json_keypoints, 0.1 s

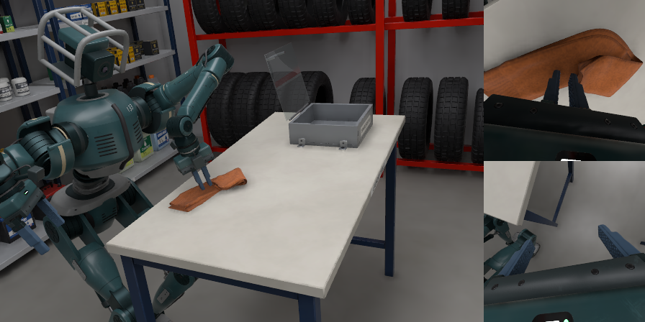R 361 -420 932, 32 28 -90, 66 -75 0, 110. L 371 90 830, 11 22 -97, 46 85 25, 16. Base. Camera 1259 -849 1410, -57 73 -37, 81 58 -11
{"right": {"points": [322.2, -453.1, 1040.1, 318.0, -370.8, 931.4, 403.6, -468.2, 931.7]}, "left": {"points": [358.0, 64.0, 946.6, 379.4, 105.8, 834.7, 362.8, 75.0, 825.9]}, "base": [0.0, 0.0, 0.000]}

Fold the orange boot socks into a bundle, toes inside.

{"right": {"points": [322.5, -452.9, 1040.0, 318.3, -370.7, 931.3, 403.9, -468.0, 931.7]}, "left": {"points": [356.5, 62.6, 957.9, 378.2, 104.7, 846.0, 360.2, 71.3, 836.7]}, "base": [-0.2, 0.1, 0.000]}
